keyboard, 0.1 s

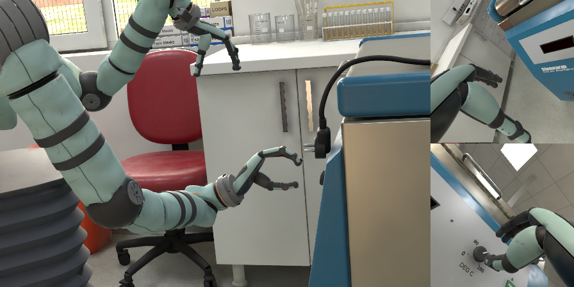R 114 357 1175, 95 19 -25, 20 -98 -1, 33, tips 12 16 104, 18 61 106, 3 61 105. L -14 174 1393, 0 100 0, -87 0 -49, 81, tips 13 10 103, 18 -89 104, 3 -89 105. Camera 1147, -2 24 97, 99 10 0

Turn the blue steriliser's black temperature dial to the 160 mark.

R> a11 r2 w3 z27 thumb 0 -3 -1 index 0 4 -1 middle 0 3 -1
